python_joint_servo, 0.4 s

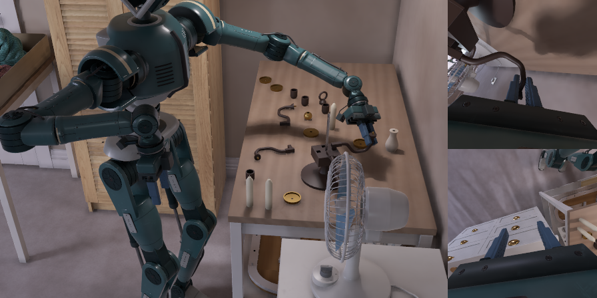R joints 77 95 -73 131 -89 88 -161, 316 -376 1071, 8 2 -100, -29 96 -1, 60. L joints 61 44 -75 48 138 -42 -62, 663 306 935, 57 -61 -55, 58 77 -25, 13. Torso joints 484. Base. Camera 1048 -1286 1940, -43 72 -54, 87 49 -3
right.servo_j([1.345, 1.658, -1.279, 2.278, -1.546, 1.528, -2.812])
right.gripper.move(0.060)
left.servo_j([1.066, 0.762, -1.316, 0.830, 2.408, -0.736, -1.084])
left.gripper.move(0.013)
torso.move(0.484)
base.move(0.000, 0.000, 0.000)

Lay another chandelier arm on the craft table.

right.servo_j([1.345, 1.659, -1.279, 2.279, -1.546, 1.527, -2.812])
left.servo_j([1.075, 0.768, -1.318, 0.839, 2.404, -0.743, -1.070])
left.gripper.move(0.009)
